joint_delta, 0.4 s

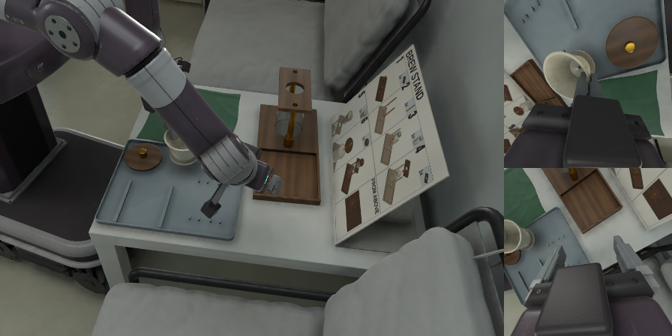R joints 2 62 19 56 49 51 -120, 590 -77 159, 8 58 -81, 99 -13 0, 92. L joints -28 25 59 97 3 -20 -89, 350 37 92, 28 -13 -95, -86 39 -31, 7. Torso joints 479. Base. Camera 743 -652 844, -18 65 -74, 94 34 6

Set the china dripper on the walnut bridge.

R500500500500500499500500 L558394461580455563504494
